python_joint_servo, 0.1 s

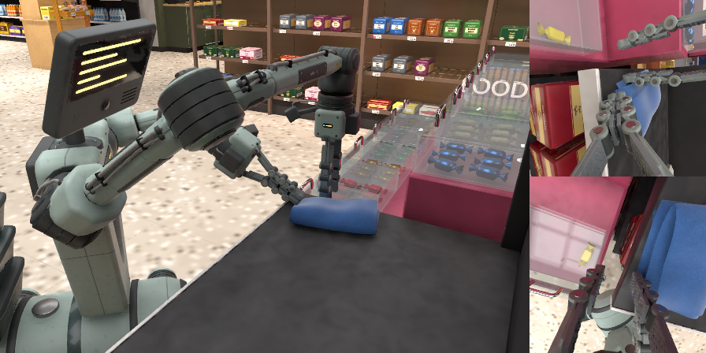R joints 137 33 -123 86 127 -92 78, 552 -187 971, -2 -3 -100, -60 -80 4, 40. L joints 100 4 -78 117 48 -89 -9, 477 -196 968, 73 -42 -55, 47 -27 84, 0. Torso joints 232. Camera 243 -920 1350, 21 89 -41, 97 -24 -1
right.servo_j([2.386, 0.583, -2.149, 1.504, 2.221, -1.608, 1.368])
right.gripper.move(0.040)
left.servo_j([1.745, 0.071, -1.358, 2.038, 0.843, -1.561, -0.150])
left.gripper.move(0.000)
torso.move(0.232)

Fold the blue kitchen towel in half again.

right.servo_j([2.388, 0.589, -2.146, 1.528, 2.224, -1.598, 1.384])
left.servo_j([1.745, 0.069, -1.358, 2.033, 0.843, -1.558, -0.153])
